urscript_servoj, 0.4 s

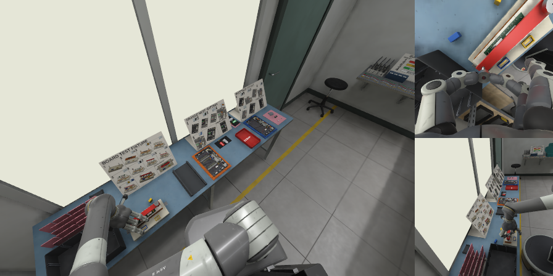R joints -105 90 -65 92 69 77 109, 328 498 120, -1 -1 -100, -46 -89 1, 19, tips 0 -22 157, 30 95 176, 0 20 159, -30 95 176. Torso joints 997. Base. Camera 14 135 1063, 62 -19 -76, -29 -96 0
servoj([-1.8361, 1.5730, -1.1290, 1.6052, 1.2020, 1.3437, 1.8993])
rq_move(223)
set_thumb([0.000, -0.022, 0.157])
set_index([0.030, 0.095, 0.176])
set_middle([0.000, 0.020, 0.159])
set_ring([-0.030, 0.095, 0.176])
set_torso([0.997])
set_base([0.000, 0.000, 0.0000])

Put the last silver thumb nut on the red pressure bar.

servoj([-1.8359, 1.5972, -1.1279, 1.5935, 1.2240, 1.3427, 1.9009])
rq_move(248)
set_thumb([0.000, -0.009, 0.150])
set_middle([0.000, -0.003, 0.146])
set_ring([-0.030, 0.094, 0.177])
set_base([0.000, 0.000, 0.0005])
